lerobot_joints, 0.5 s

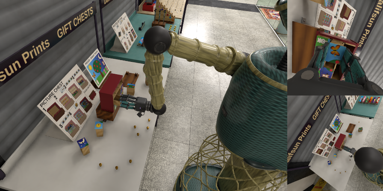R joints 114 -12 -2 127 23 99 102, 711 -234 156, 98 -22 0, 0 0 100, 45. Torso joints 707. Base. Camera 621 647 987, -3 -75 -66, -100 0 5
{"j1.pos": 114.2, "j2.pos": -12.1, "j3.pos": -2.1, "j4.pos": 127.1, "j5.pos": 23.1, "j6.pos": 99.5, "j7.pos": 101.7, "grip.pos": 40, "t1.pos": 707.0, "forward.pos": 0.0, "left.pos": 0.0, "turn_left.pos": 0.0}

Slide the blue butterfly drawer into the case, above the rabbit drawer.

{"j1.pos": 114.4, "j2.pos": -11.8, "j3.pos": -2.5, "j4.pos": 125.7, "j5.pos": 22.6, "j6.pos": 98.0, "j7.pos": 101.2, "grip.pos": 32, "t1.pos": 707.1, "forward.pos": 0.0, "left.pos": 0.0, "turn_left.pos": 0.0}
